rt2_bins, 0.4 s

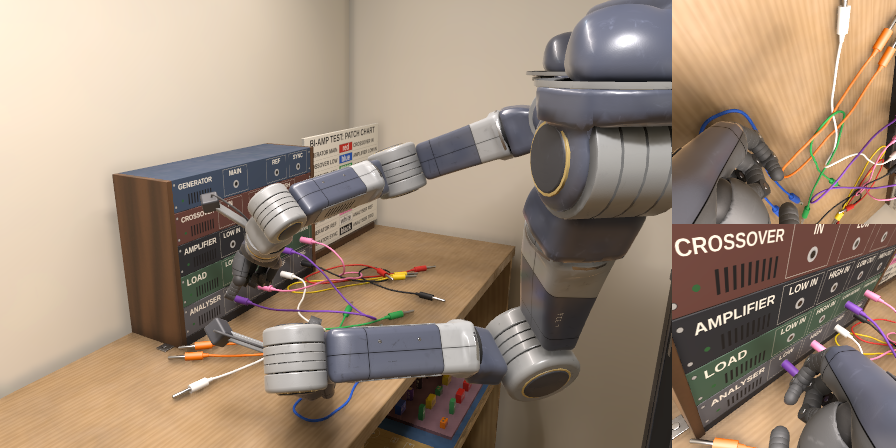R 610 -62 922, 42 12 -90, 26 -97 0, 11, tips 18 29 106, 18 66 108, 6 43 74, -10 40 66, -21 39 59. L 420 45 918, 8 -100 5, -25 3 97, 11, tips 18 -28 106, 17 -66 108, 7 -43 75, -10 -40 66, -21 -39 59. Base. Camera 165 719 1311, 29 -91 -28, -95 -30 -1

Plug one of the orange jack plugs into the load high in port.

0 128 128 128 128 128 128 226 128 128 128 128 128 128 128 128 128 128 128 128 128 128 128 128 128 128 127 128 128 224 128 128 128 128 128 128 128 128 128 128 128 128 128 128 128 138 175 127
